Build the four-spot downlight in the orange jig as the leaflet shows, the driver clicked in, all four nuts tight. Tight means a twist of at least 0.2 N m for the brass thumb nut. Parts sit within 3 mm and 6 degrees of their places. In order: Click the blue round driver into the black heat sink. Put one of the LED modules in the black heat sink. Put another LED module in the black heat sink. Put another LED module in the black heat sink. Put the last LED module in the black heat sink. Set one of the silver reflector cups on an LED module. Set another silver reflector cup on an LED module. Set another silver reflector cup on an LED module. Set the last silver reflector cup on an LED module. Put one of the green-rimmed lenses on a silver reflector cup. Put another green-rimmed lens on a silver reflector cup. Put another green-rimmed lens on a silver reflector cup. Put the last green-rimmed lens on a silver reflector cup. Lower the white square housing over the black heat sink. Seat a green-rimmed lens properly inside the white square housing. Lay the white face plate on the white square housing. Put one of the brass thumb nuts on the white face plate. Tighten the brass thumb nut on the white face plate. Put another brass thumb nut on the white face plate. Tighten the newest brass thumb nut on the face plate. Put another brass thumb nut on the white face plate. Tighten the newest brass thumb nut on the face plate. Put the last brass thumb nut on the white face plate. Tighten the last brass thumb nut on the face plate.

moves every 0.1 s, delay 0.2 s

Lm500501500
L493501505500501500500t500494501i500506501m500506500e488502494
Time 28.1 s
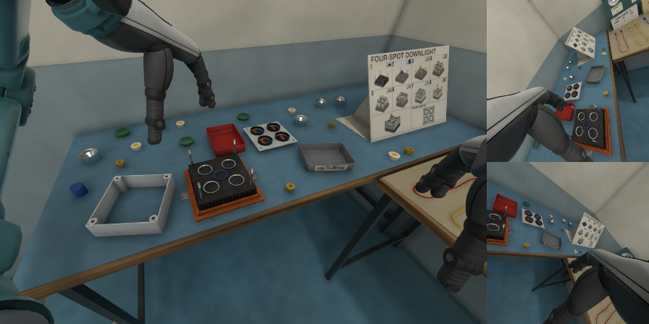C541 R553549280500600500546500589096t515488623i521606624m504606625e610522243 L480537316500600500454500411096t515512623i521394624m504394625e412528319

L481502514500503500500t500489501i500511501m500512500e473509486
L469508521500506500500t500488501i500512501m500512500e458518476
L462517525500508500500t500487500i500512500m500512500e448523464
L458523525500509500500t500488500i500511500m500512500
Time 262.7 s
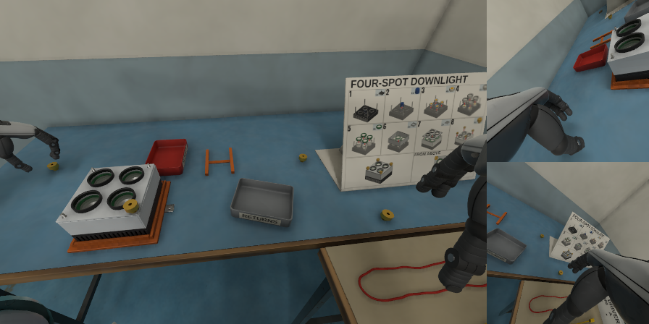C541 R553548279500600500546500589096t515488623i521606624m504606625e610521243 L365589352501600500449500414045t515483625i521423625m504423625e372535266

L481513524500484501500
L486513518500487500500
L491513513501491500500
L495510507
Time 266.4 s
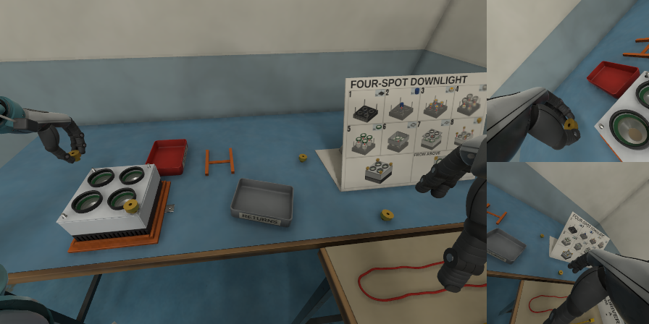C541 R553549279500600500546500589096t515488623i521606624m504606625e610522243 L401577343499600501503501400017t516469624i521436625m504437625e379507253

L507505497500499499500
L502504499t500492498i500505498m501504499
L501502500
hold
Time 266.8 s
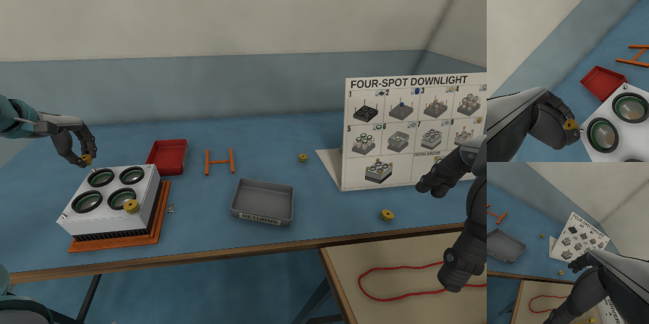C541 R553548279500600500546500589096t515488623i521606624m504606625e610522243 L409577339499600500507500400017t516469624i521436625m504437625e380505253

Lm500504498
hold
hold
L501502499
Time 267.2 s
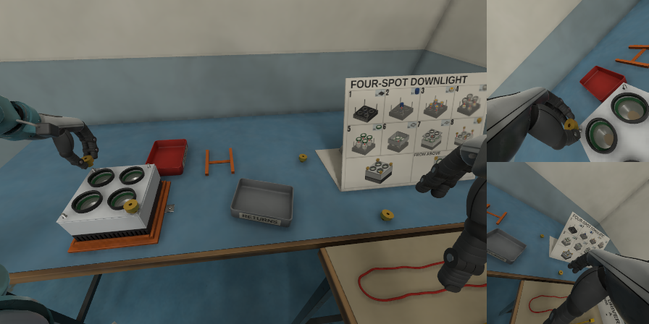C541 R553548279500600500546500589096t515488623i521606624m504606625e610522243 L409578339500600501507501400018t516469624i522436625m504436625e380506253

L501503499
L501503499
L501503500
L500504500
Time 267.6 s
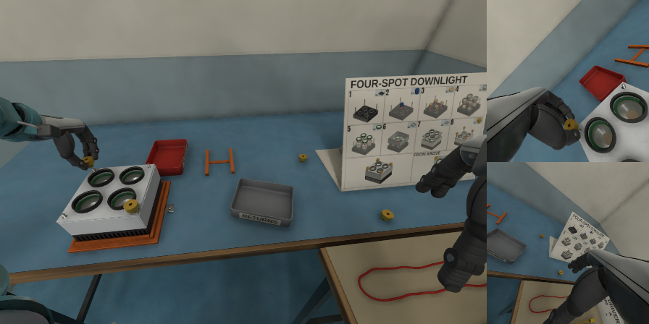C541 R553548279500600500546500589096t515488623i521606624m504606625e610522243 L409579339500600501507501400018t516469624i522436625m504437625e380506253

L500504500
L500503500
hold
L500501500
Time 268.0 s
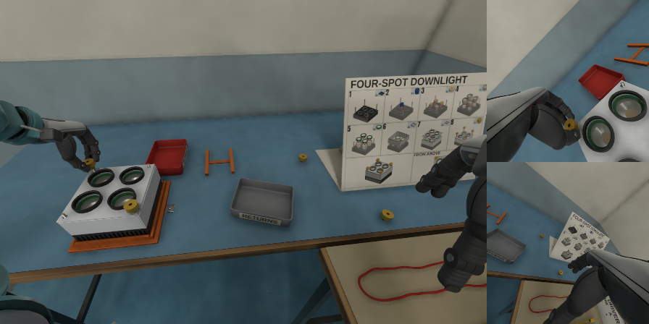C541 R553548279500600500546500589096t515488623i521606624m504606625e610522243 L409580339500600500507500400018t516469624i522436625m504437625e379506253

hold
hold
hold
hold
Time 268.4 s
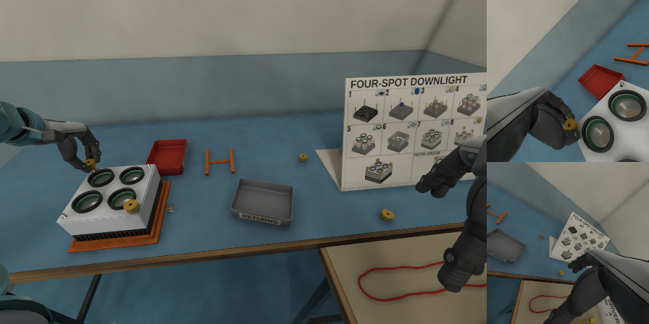C541 R553548279500600500546500589096t515488623i521606624m504606625e610522243 L409581339500600501507501400018t516469624i522436625m504436625e379506254

L500501500
L500503500t500493498i499504499m500503499
L500503500t500498500i500501500m500501500
L500502500t500501500i500499500m500499500
Lt500501500i500499500m500499500
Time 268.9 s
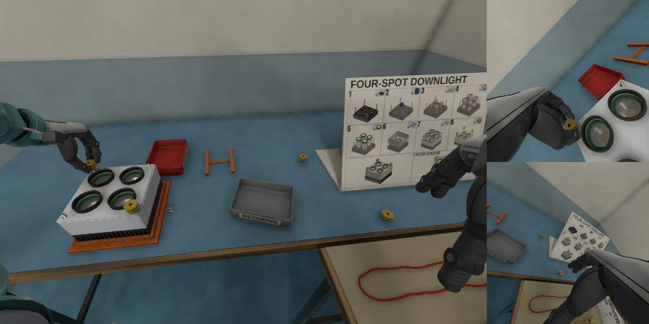C541 R553548279500600500546500589096t515488623i521606624m504606625e610522243 L409581339500600501507501400018t516469624i521436625m504436625e379507254

Lt500502500i500498500m500498500
Lt500502500i500498500m500498500
Lt500506500i500494500m500494500
Lt500512500i500488500m500488500
Lt500512500i500489500m500488500
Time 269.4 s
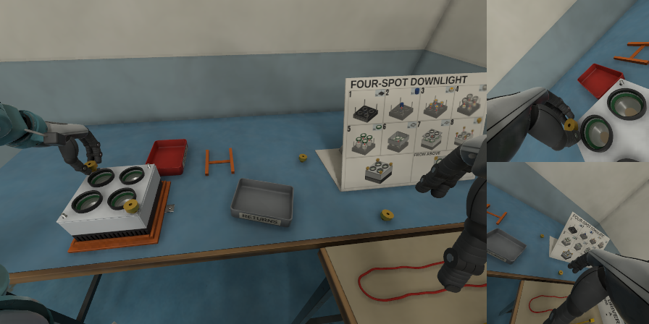C541 R553548279500600500546500589096t515488623i521606624m504606625e610522243 L409582339500600501507501400024t515472624i522433625m504433625e379507254

Lt500509500
hold
hold
hold
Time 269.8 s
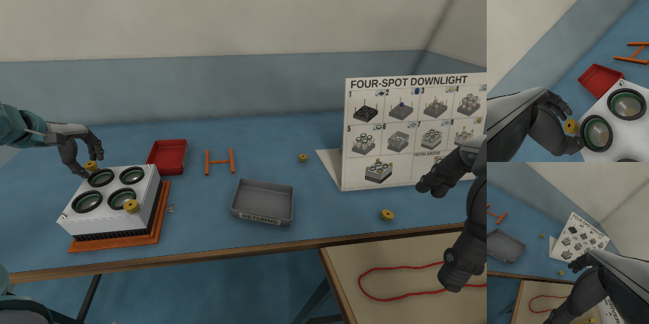C541 R553548279500600500546500589096t515488623i521606624m504606625e610522243 L409582339500600501507501400047t515484624i522422625m504421625e379507254

hold
L498500507
L496500514
L491500515
L487500512
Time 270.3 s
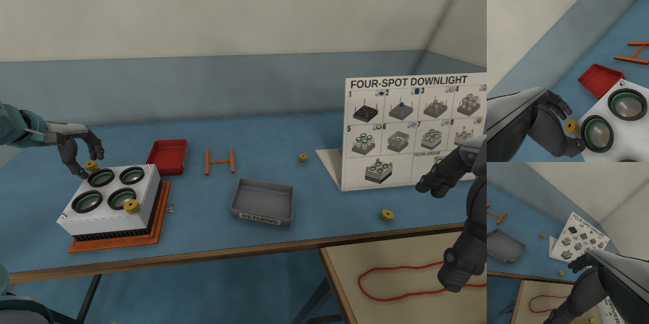C541 R553548279500600500546500589096t515488623i521606624m504606625e610522243 L409581341500600501507501400050t515486624i522421625m504420625e379508257

L488500513500500500500
L493500516t499496500
L500500517t499494500
L507499515t501493500
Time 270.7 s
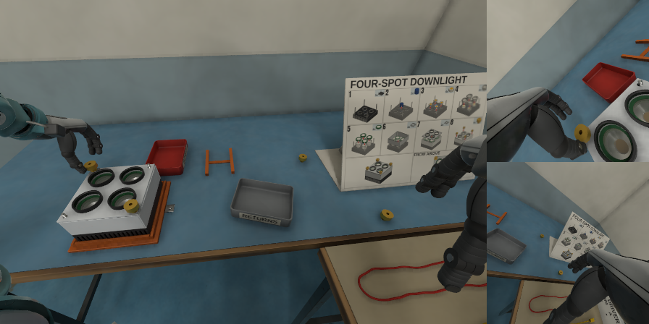C541 R553548280500600500546500589096t515488623i521606624m504606625e610522243 L404582347500600500507500400055t514490624i522421625m504420625e378509260

L513499510t503493500
L517500505t505495500
L517501496t506498500
L514502489t506501500
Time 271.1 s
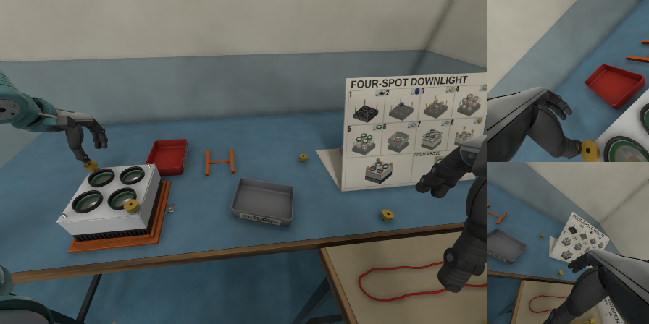C541 R553548279500600500546500589096t515488623i521606624m504606625e610522243 L406581351500600500507500400048t511484624i522421625m504420625e378510264

L508501483t505505501
L501501481t503508501
L493501484t500510501
L487501489t497510500
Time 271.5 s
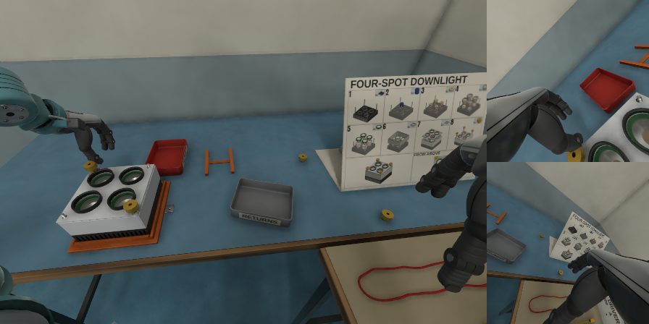C541 R553549279500600500546500589096t515488623i521606624m504606625e610522243 L411581348500600500507500400041t518477624i522421625m504420625e378510264

L484500496t494508500e499500490
L483500503t493504500
L488500510t494500500
L494500515t496497500
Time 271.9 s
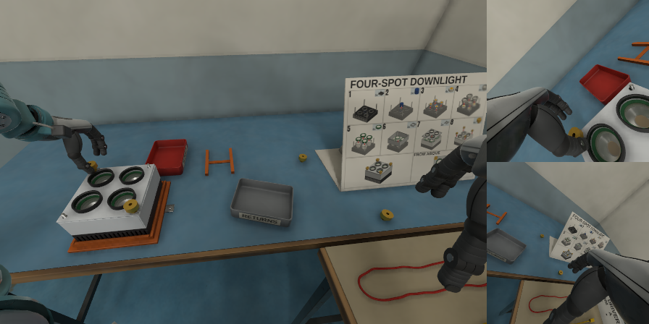C541 R553549280500600500546500589096t515488623i521606624m504606625e610522243 L407582344500600500507500400054t520490624i522421625m504420625e378508258

L501500516t498496500
L508500515t500494500
L514500510t503494500
L517500504t506494500
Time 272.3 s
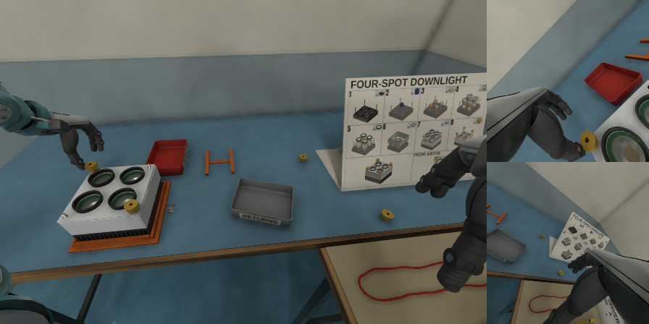C541 R553549280500600500546500589096t515488623i521606624m504606625e610522243 L404582349500600500507500400055t511491624i522421625m504420625e378510262

L517500495t508496501
L513501488t509501501
L507501483t507505501
L500501481t504508501
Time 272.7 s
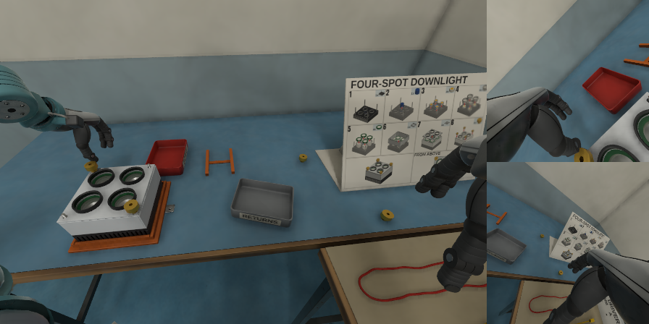C541 R553549279500600500546500589096t515488623i521606624m504606625e610522243 L410581351500600500507500400043t513479624i522421625m504420625e378511265

L493501483t501509501
L488500488t497509500
L485500496t496505500
L484500504t495502500
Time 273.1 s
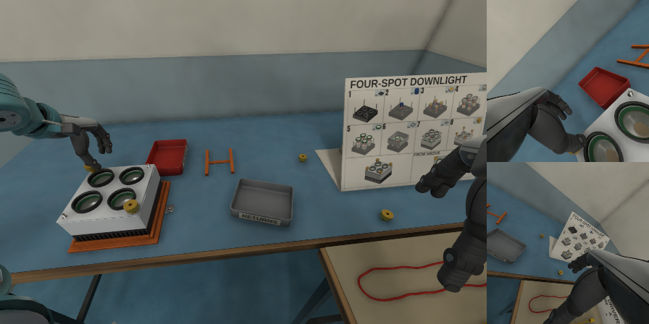C541 R553549280500600500546500589096t515488623i521606624m504606625e610522243 L411581345500600500507500400048t521484625i522421625m504420625e378509260

L488501510t496500500
L493500515t496497500
L501500517t498496500
L507499516500500500500t500493500
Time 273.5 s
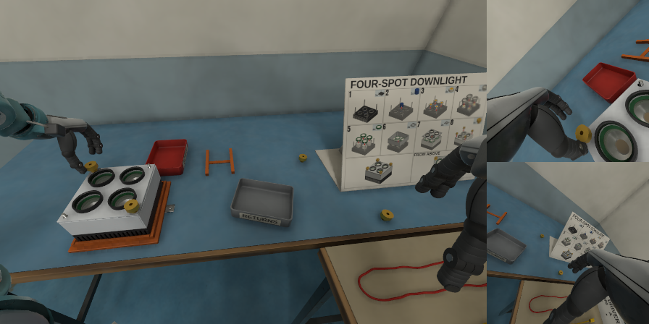C541 R553549280500600500546500589096t515488623i521606624m504606625e610522243 L405582346500600500507500400055t516491625i522421625m504420625e379508259

L514500511t503492500
L517500504t506492500
L517500495t508495500
L514500488t508500500
